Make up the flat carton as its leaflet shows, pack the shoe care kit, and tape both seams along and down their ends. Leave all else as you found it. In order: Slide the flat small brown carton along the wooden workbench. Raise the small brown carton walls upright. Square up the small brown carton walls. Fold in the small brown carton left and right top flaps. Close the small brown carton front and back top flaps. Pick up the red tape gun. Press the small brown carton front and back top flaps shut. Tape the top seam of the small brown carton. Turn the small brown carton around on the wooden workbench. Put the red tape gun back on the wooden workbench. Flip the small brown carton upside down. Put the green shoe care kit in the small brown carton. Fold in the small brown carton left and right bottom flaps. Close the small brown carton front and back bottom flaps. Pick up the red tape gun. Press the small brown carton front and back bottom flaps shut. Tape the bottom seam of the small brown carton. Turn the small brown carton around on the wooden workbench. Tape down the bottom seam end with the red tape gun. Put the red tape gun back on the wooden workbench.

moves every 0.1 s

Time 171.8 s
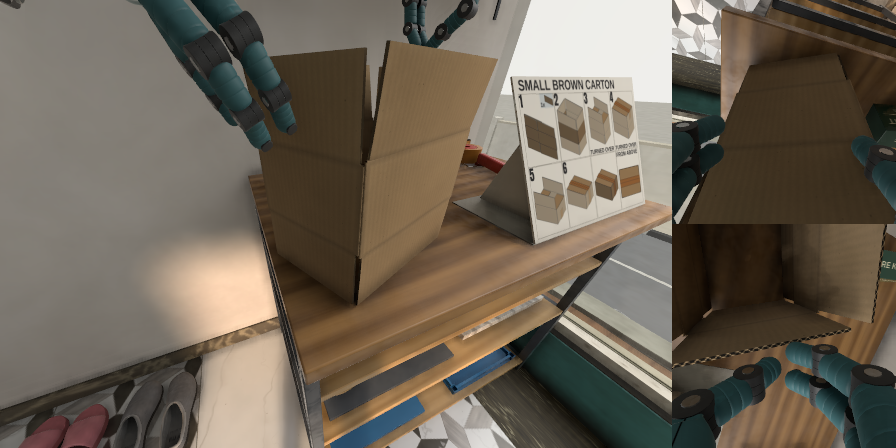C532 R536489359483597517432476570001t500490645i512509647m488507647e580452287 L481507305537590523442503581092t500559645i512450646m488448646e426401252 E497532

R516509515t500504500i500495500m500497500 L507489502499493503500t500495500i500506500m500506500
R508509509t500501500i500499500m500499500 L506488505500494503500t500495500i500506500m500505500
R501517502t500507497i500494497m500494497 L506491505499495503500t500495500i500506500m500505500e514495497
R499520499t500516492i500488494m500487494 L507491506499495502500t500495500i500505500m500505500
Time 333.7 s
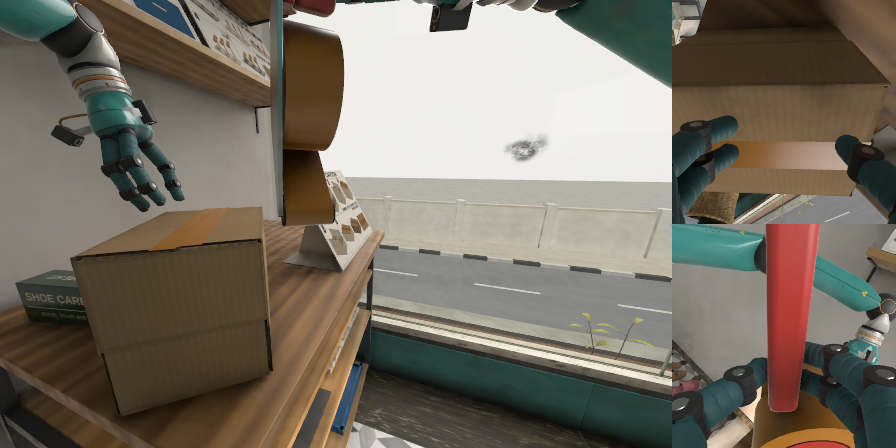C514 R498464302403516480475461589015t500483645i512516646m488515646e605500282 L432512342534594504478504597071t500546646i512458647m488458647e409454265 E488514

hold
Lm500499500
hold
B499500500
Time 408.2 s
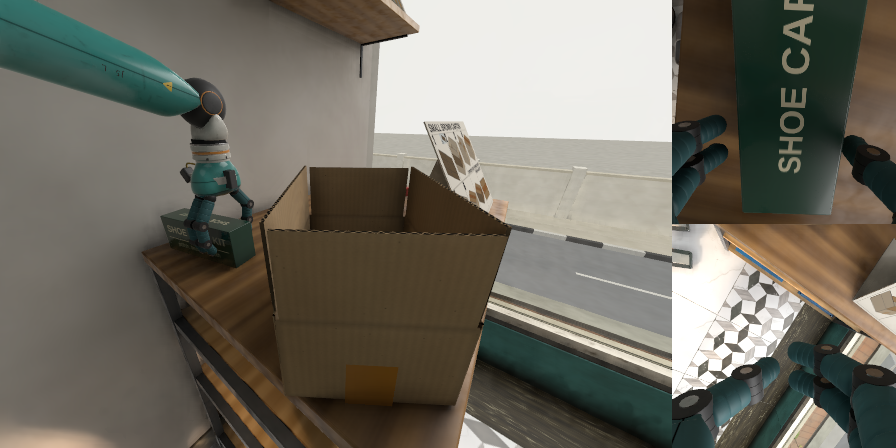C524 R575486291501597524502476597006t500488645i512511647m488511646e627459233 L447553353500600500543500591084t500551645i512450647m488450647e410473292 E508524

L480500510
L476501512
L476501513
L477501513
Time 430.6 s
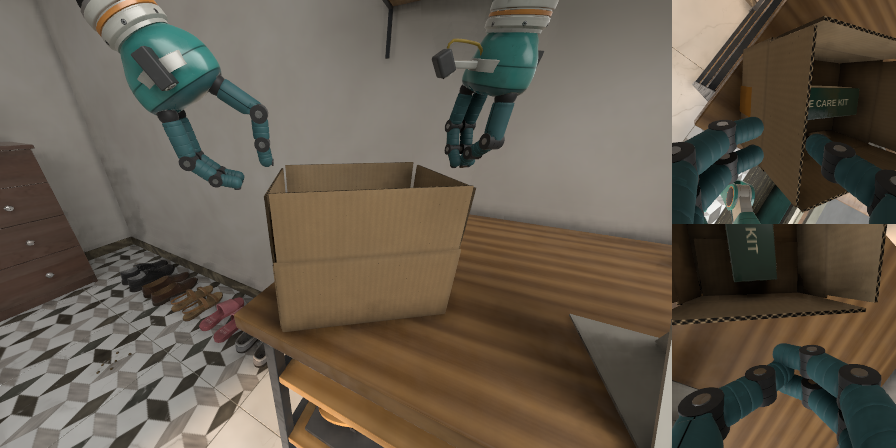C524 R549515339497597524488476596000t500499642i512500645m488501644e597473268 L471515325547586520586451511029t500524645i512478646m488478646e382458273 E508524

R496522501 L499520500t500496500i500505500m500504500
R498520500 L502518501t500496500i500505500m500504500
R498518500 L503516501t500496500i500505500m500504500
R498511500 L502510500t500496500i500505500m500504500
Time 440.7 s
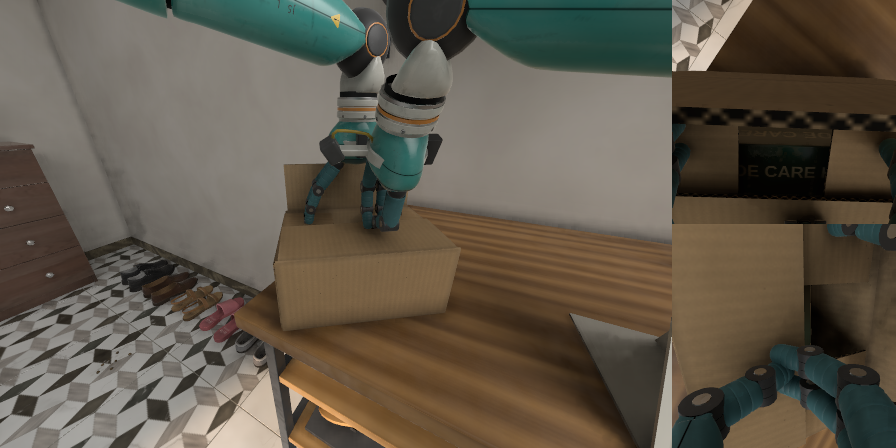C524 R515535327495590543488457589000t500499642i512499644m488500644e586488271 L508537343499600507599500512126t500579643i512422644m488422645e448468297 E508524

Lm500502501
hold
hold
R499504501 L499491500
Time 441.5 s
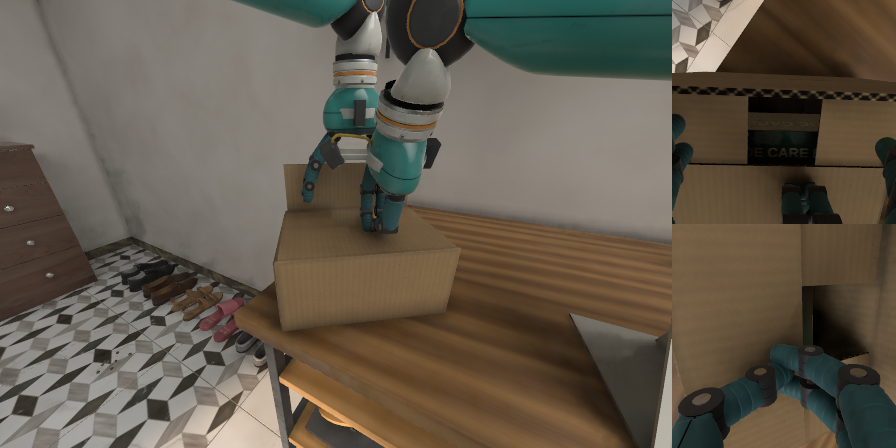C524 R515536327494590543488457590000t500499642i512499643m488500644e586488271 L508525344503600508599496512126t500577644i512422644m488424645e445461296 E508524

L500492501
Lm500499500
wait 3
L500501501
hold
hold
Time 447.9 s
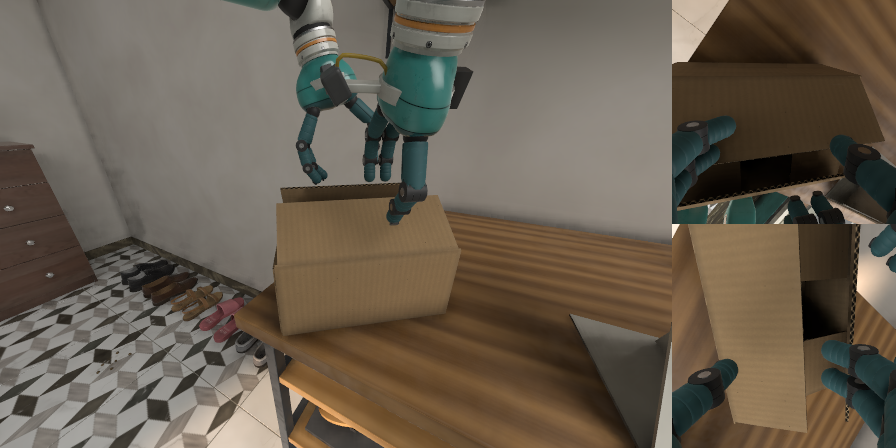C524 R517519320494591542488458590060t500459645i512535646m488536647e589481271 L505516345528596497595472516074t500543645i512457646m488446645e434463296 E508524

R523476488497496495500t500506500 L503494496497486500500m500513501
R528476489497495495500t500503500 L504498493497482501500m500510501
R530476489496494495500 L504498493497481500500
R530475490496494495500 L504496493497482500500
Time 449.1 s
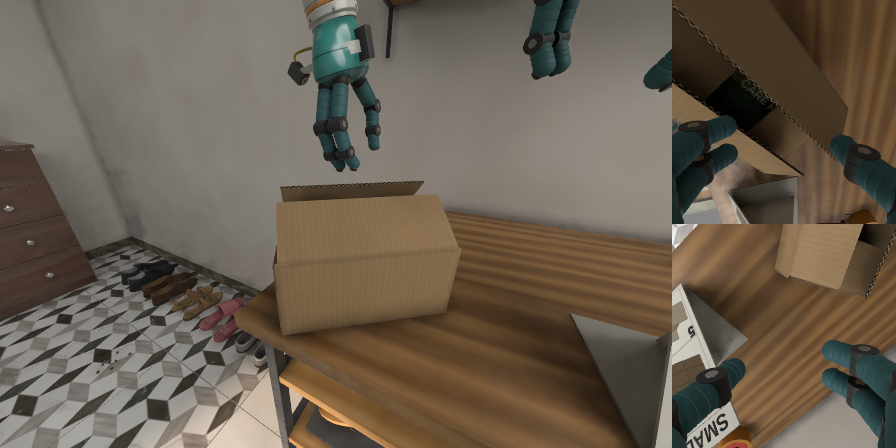C524 R556489303507595529457477587056t500463645i512536646m488536647e613455253 L510510337526596508552479583068t500543645i512458646m488458647e430454295 E508524

R534488481497493494500 L504497493497482500500
R534487480497493494500 L504495493497482500500
R536489480496494494500 L504498493497482500500
R536488481496494493500 L504498493497482500500
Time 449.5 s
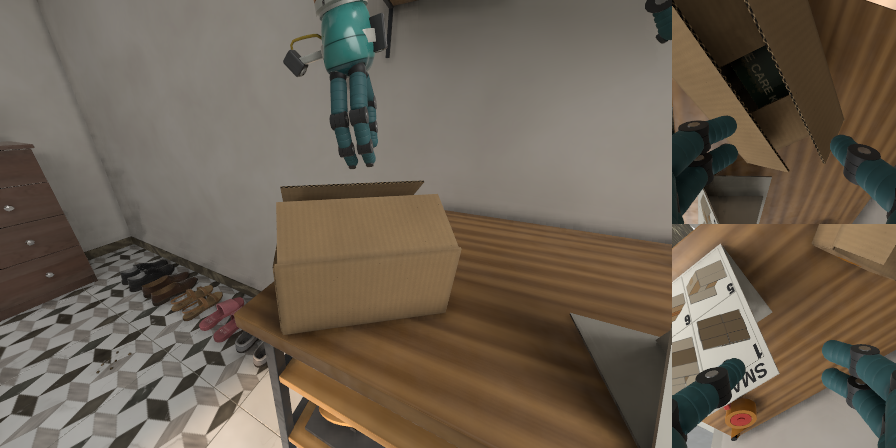C524 R571483294513596526446485583056t500463645i512536646m488536647e622450240 L512508334523597510528483595068t500543645i512458646m488458647e431450294 E508524

R534488481496493493500e513487470 L504497493497482500500
R535492478496494494500e514486462 L504496493497482500500
R537497474497495496500 L504496492497482500500
R538500473497496496500 L505495492497482500500
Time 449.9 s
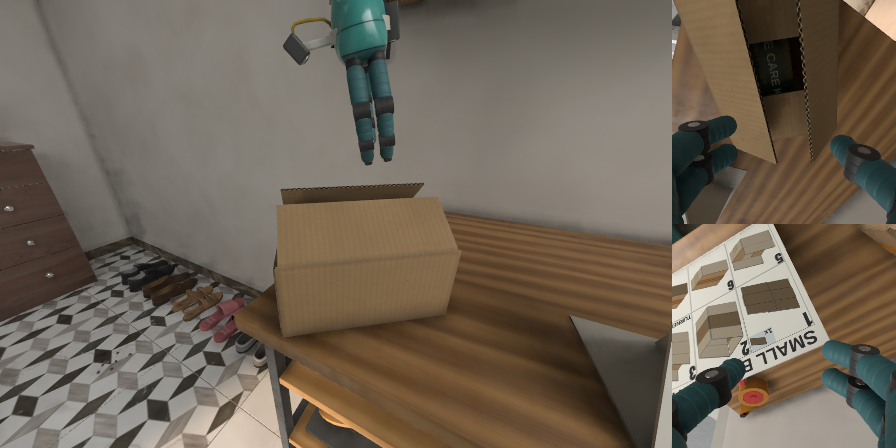C524 R587481283518596523438493578056t500463645i512536646m488536647e628446223 L513507330521597512501487599068t500543645i512458646m488458647e432447293 E508524

R538503475497496496500 L504500492496482500500
R538500476497495496500 L504497493497482500500
R534499478498496496500 L503496494498484500500
R521500486499498497500 L502497496498490500500
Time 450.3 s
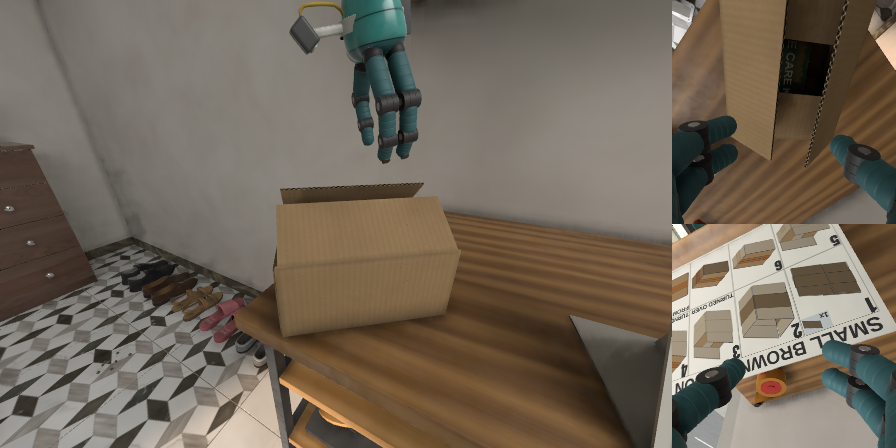C524 R602481273522595521433499575056t500463645i512536646m488536647e632445204 L515506328517598513477491597068t500543645i512458646m488458647e435445293 E508524

R508500495
L500501500
hold
B501499501
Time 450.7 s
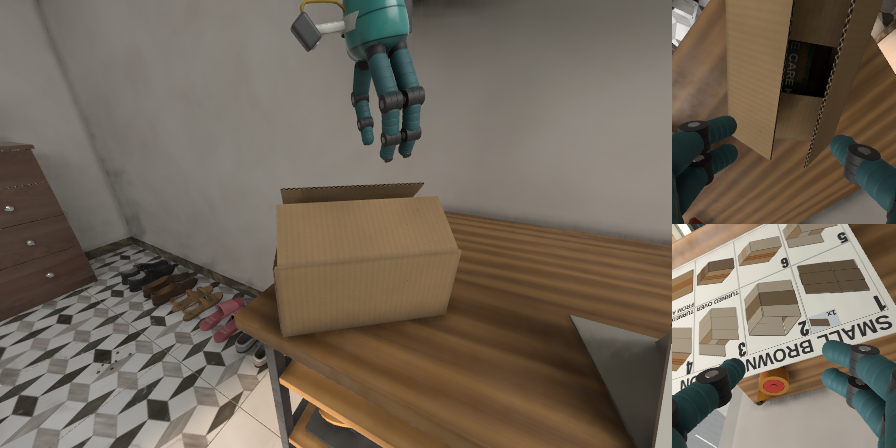C524 R603481273523595521433500574056t500463645i512536646m488536647e632444201 L515506327517598512475492597068t500543645i512458646m488458647e435444292 E508524

L500500500 B507495511
B517487528
B526481543
B531478550
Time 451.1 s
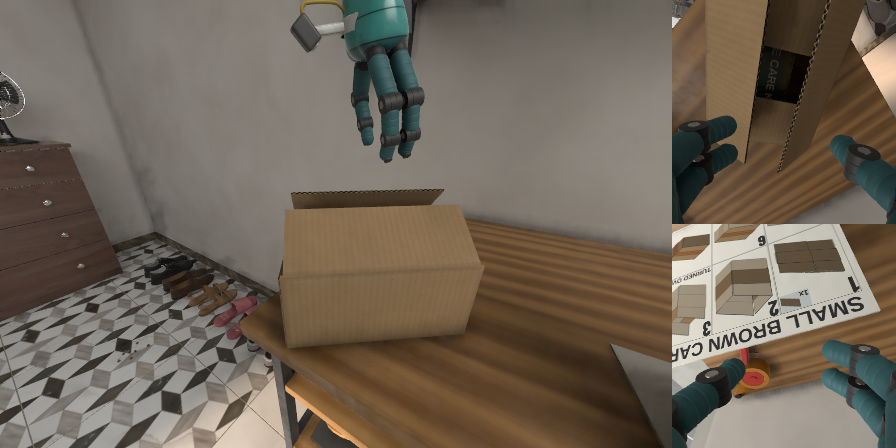C524 R603482273523595521433500574056t500463645i512536646m488536647e630444198 L515506327517598513475492597068t500543645i512458646m488458647e435445292 E508524

B529479546
B520485532
B508494513
hold
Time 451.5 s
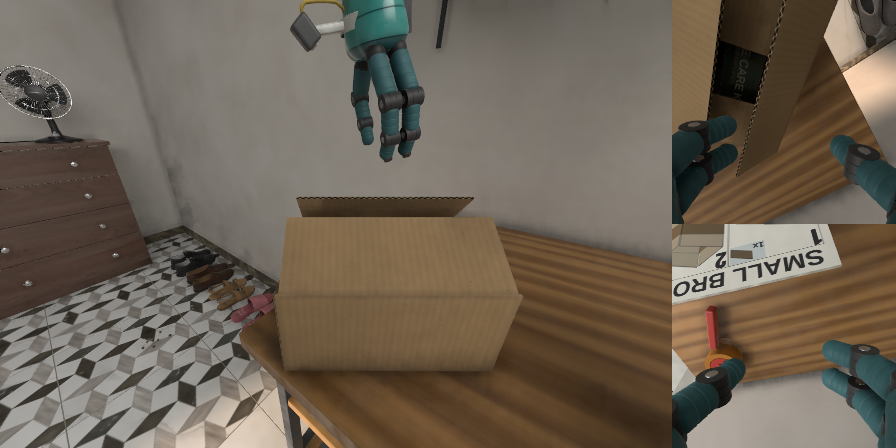C524 R603482273523595520433500574056t500463645i512536646m488536647e631444201 L515506327517598512475492597068t500543645i512458646m488458647e435444292 E508524

hold
hold
hold
hold
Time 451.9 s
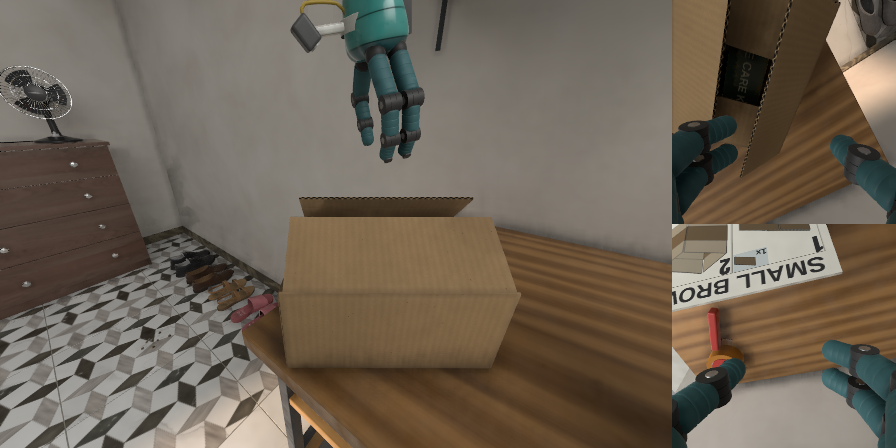C524 R603482273523595521433500574056t500463645i512536646m488536647e632444201 L515506327517598512475492597068t500543645i512458646m488458647e435445292 E508524

hold
hold
hold
hold
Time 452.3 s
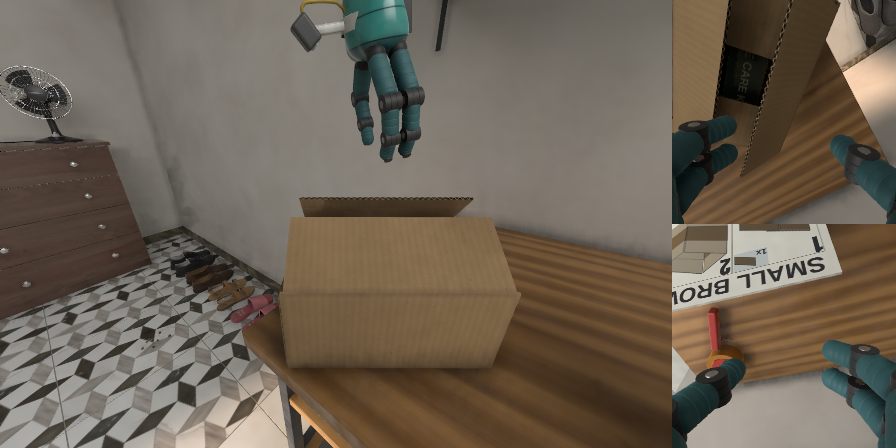C524 R603481273523595521433500574056t500463645i512536646m488536647e632444202 L515506327517598512475492597068t500543645i512458646m488458647e435445292 E508524

R516504499501503499500 L501499499499497500500
R532508498501506498500 L501498497499493500500
R539510497501507498500 L502497495499492500500
R539509497501507498500 L503498495499492500500
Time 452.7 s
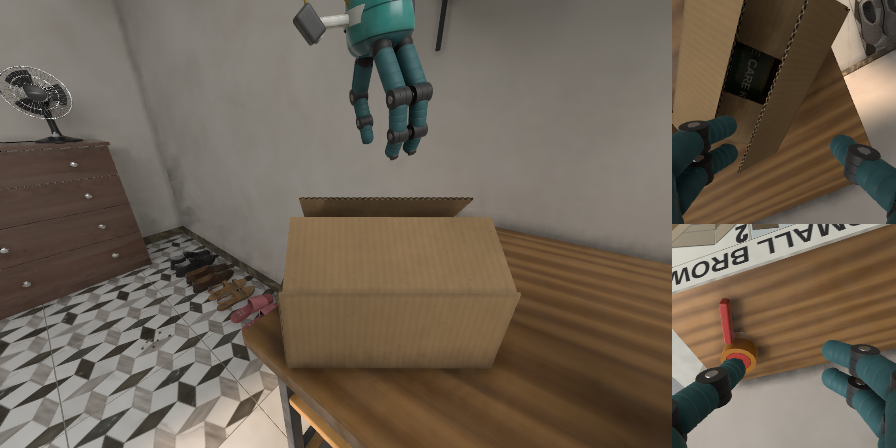C524 R616485272527594520440500580056t500463645i512536646m488536647e632444195 L515505326516598513466493594068t500543645i512458646m488458647e436444292 E508524

R539509498502507498500 L502499496499491500500
R539509498502506498500 L502499497499491500500
R539509498501506498500 L502498496499492500500
R538510498501506498500 L502498496498492500500
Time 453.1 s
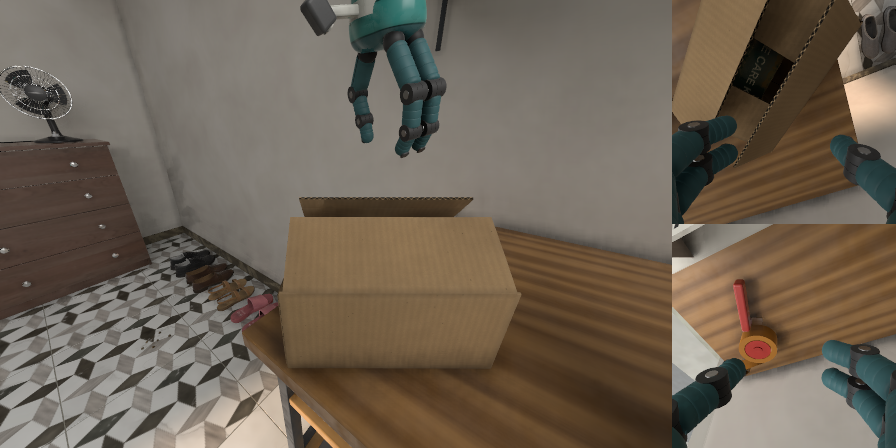C524 R633489271531593519448500585056t500463645i512536646m488536647e630443187 L516505324514598513455495589068t500543645i512458646m488458647e437442292 E508524

R534516498500504500500 L502498496498492500500
R530522498499502502500 L502498497499492500500
R529526499498501503500 L502497497499492500500
R529527499498500503500 L502498496499492500500
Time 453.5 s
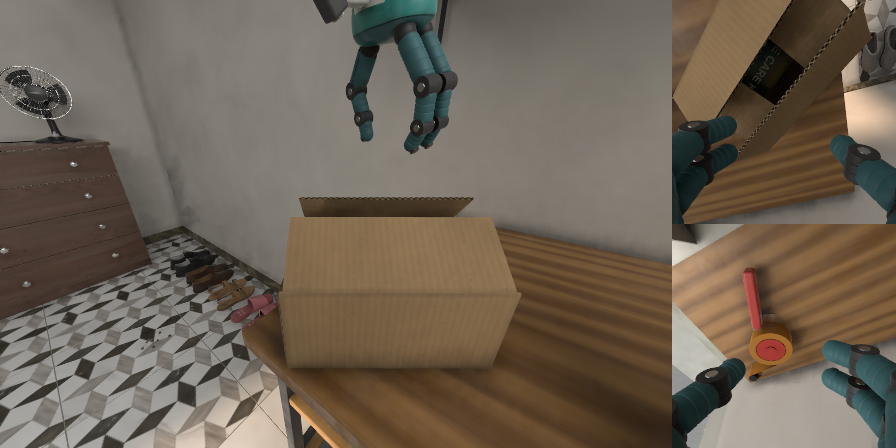C524 R645497270529594516450500587056t500463645i512536646m488536647e630443185 L517504323513598513445496584068t500543645i512458646m488458647e439441291 E508524

R528527499499500503500 L502498496499492500500
R528527499499500503500 L502498496498492500500
R529527498498500503500 L502498496498492500500
R529528498498500503500 L502498497499492501500
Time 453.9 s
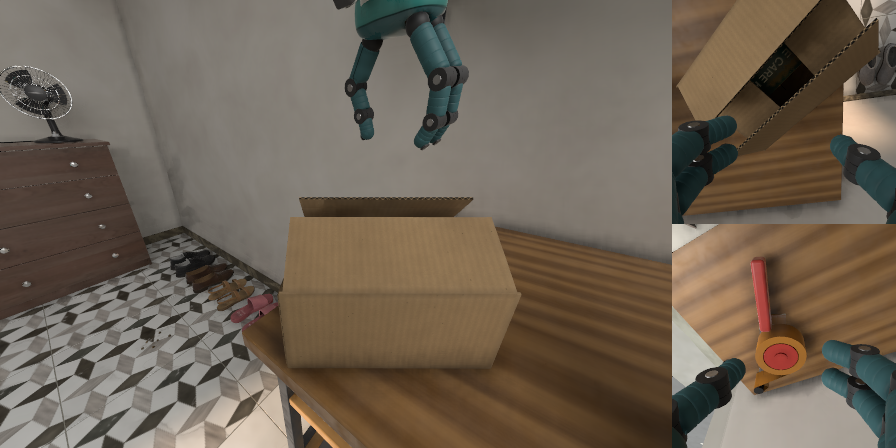C524 R659511269524596513450500587056t500463645i512536646m488536647e631444188 L518503321511599512434498575068t500543645i512458646m488458647e440440291 E508524

R525530499498500504500 L502498497499492501500
R521533500497500505500 L502498496499492500500
R519534500497500505500 L501498496499492500500
R519535500497500505500 L502498496498492500500
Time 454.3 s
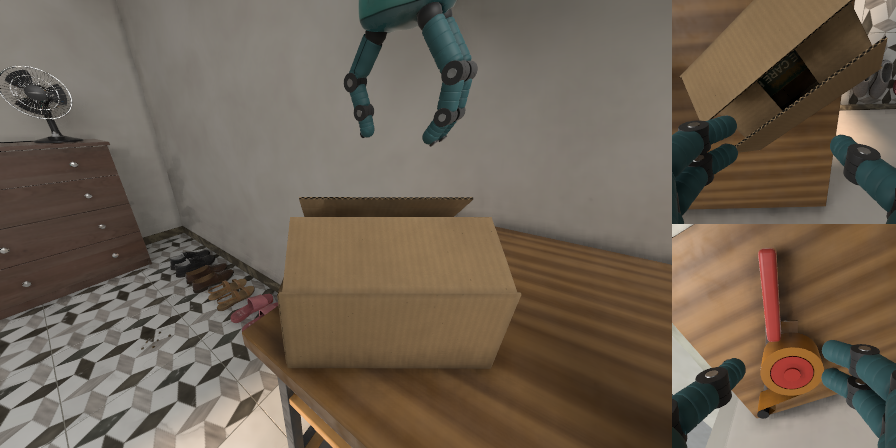C524 R669525269516598509450500587056t500463645i512536646m488536647e633449194 L518502319509599512426499567068t500543645i512458646m488458647e442438290 E508524

R520534500497500505500 L502499496498491500500
R518531500497500504500 L502499497499492500500
R511519500 L502499498
R504506500500500501500 L501499499500499500500
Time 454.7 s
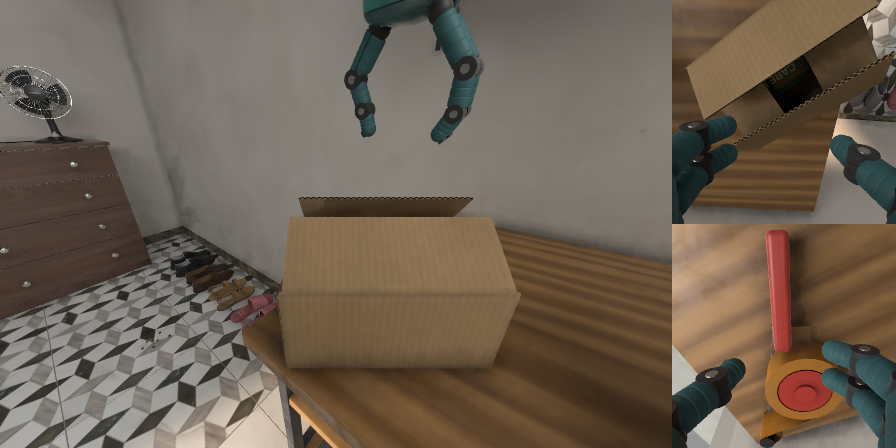C524 R675536268511599506450500587056t500463645i512536646m488536647e635456201 L519501318508599511420500560068t500543645i512458646m488458647e443437290 E508524

hold
hold
hold
R500500500
R500505500
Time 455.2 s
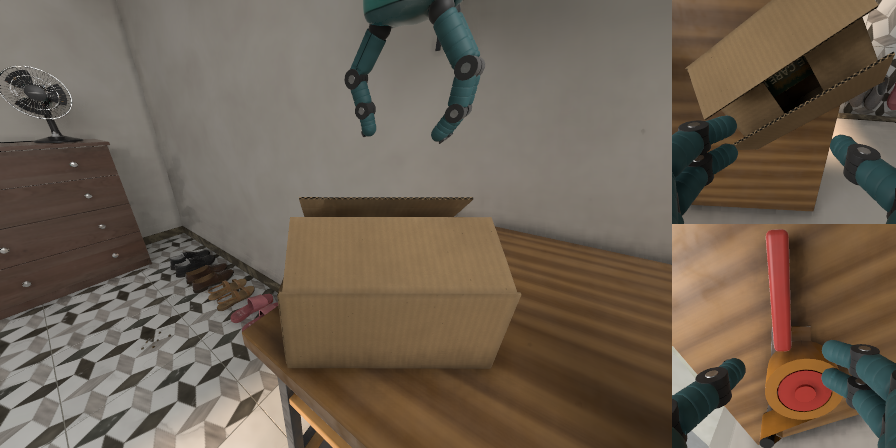C524 R675536268510599507450500587056t500463645i512536646m488536647e635456201 L519501318508599511420500560068t500543645i512458646m488458647e443437290 E508524

R501513501499500501500
R503519502e500506511
R504521502499500501500
R504519503
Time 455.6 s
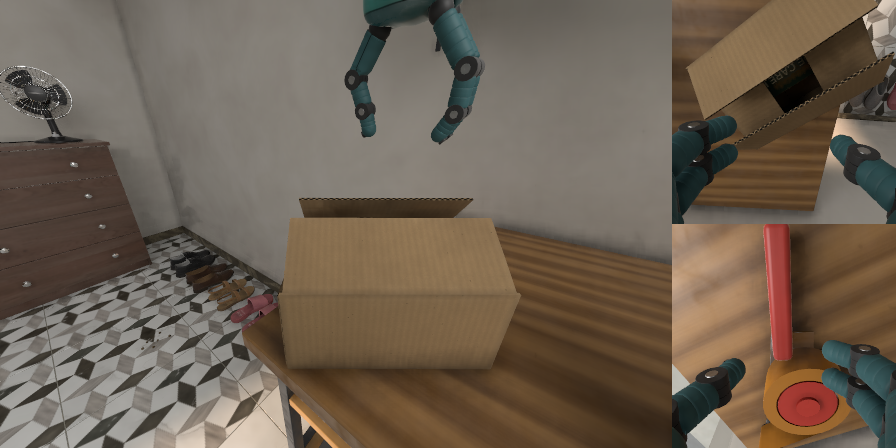C524 R676543269509599505450500587056t500463645i512536646m488536647e635459205 L519501318508599511420500560068t500543645i512458646m488458647e443437290 E508524

R503522501499500501500
R502520501
R500518500500500501500
R499518499
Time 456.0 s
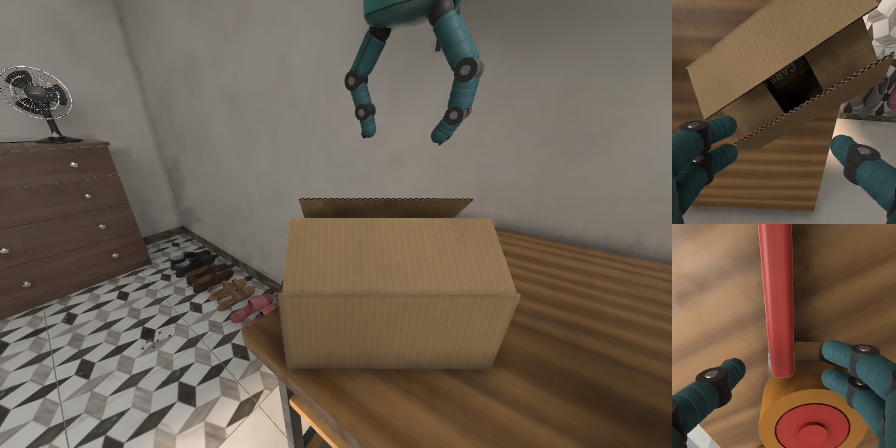C524 R676550270508600504450500587056t500463645i512536646m488536647e635464208 L519502318508599511420500560068t500543645i512458646m488458647e443438290 E508524

R500517499
R500517500
R501517500
R501513500
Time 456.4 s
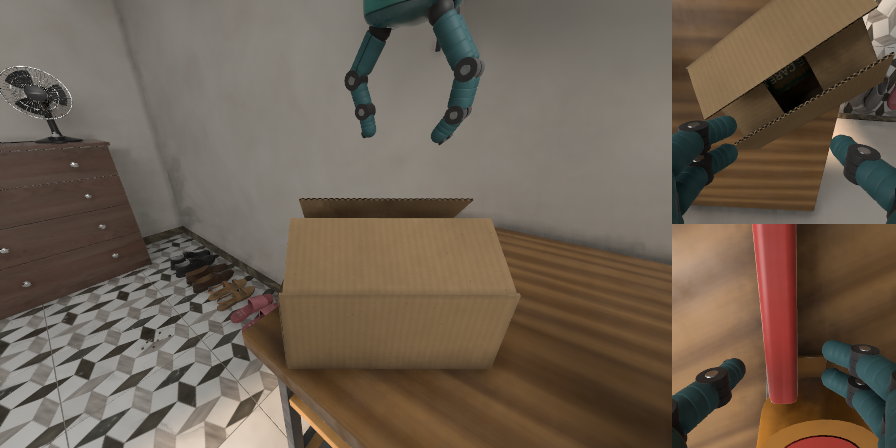C524 R677559269507600505450500587056t500463645i512536646m488536647e635468210 L519502318508599511420500560068t500543645i512458646m488458647e443438290 E508524

R500507500
R500501500
hold
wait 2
Rt500504500i500496500m500496500
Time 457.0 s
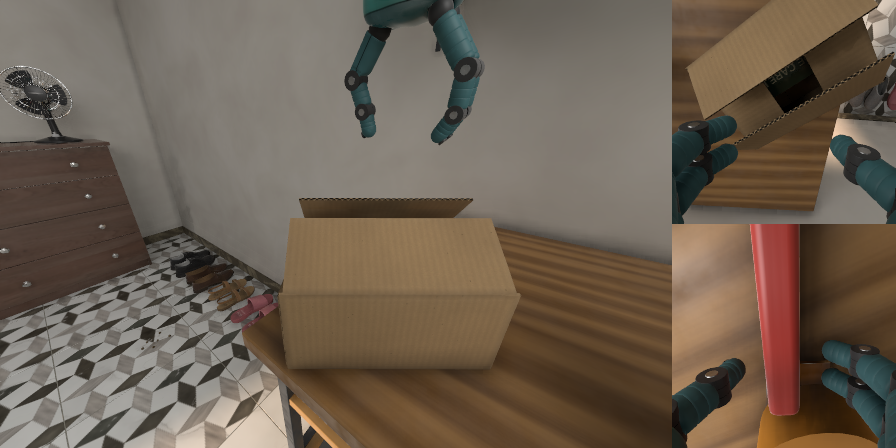C524 R676561269507600505450500587056t500463645i512536646m488536647e635469211 L519502318508599511420500560068t500543645i512458646m488458647e443438290 E508524

Rt500505500i500495500m500495500
Rt500505500m500495500
Rt500505500i500495500m500495500
Rt500505500i500495500m500495500
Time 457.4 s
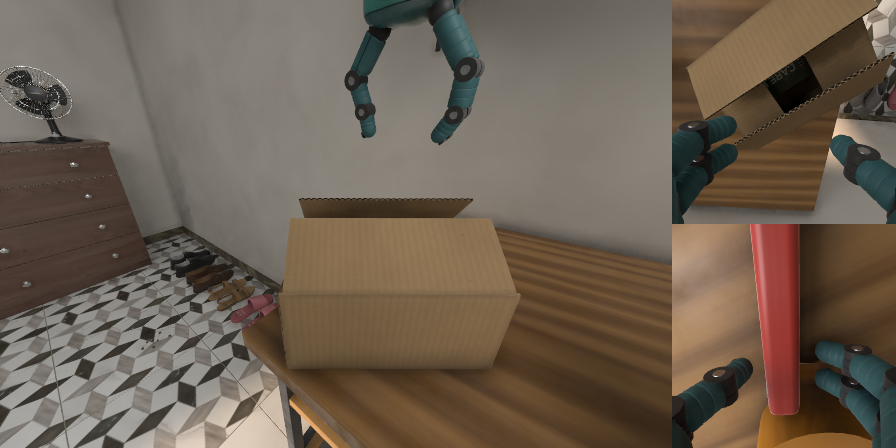C524 R677561269507600505450500587044t500469646i512530646m488530647e635469211 L519502318508599511420500560068t500543645i512458646m488458647e443438290 E508524

Rt500505500i500495500m500495500
Rt500505500i500495500m500494500
Rt500505500i500496500m500494500
Rt500505500i500496500m500494500
